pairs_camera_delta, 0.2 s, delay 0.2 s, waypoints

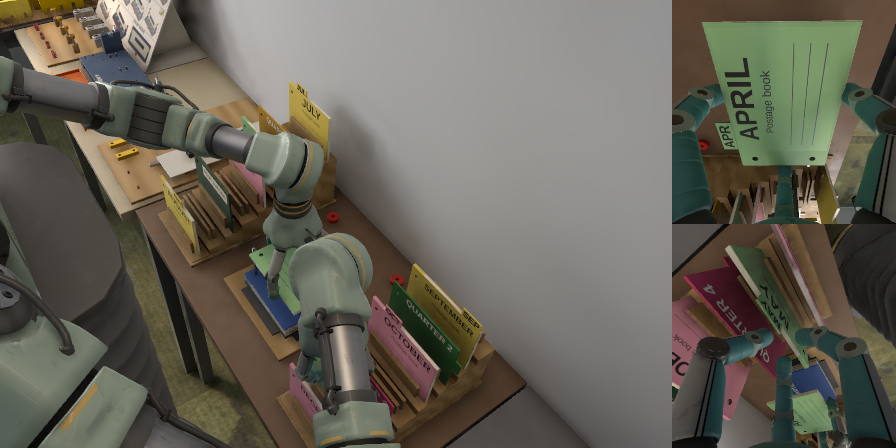R -3 207 806, 1 65 76, -91 -32 28, 28, tips 0 -22 146, 19 11 146, -19 11 146. L -76 73 968, -6 67 74, -43 65 -63, 120, tips 0 66 146, 57 -35 146, -61 -34 146. Base. Camera 870, 5 -68 -73

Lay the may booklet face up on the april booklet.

R: position x=-1 y=+14 z=+16 rotation rx=+0.0 ry=+0.6 rz=+0.1 grip=+1 thumb thumb_x=+0 thumb_y=+1 thumb_z=-1 index index_x=+0 index_y=+0 index_z=+0 middle middle_x=+1 middle_y=-1 middle_z=+0 | L: position x=-16 y=-16 z=+16 rotation rx=-0.1 ry=+0.5 rz=-0.2 grip=-15 thumb thumb_x=+0 thumb_y=-9 thumb_z=+1 index index_x=-6 index_y=+6 index_z=+1 middle middle_x=+5 middle_y=+4 middle_z=+1 | base forward=+0 left=+0 turn_left=+0.0
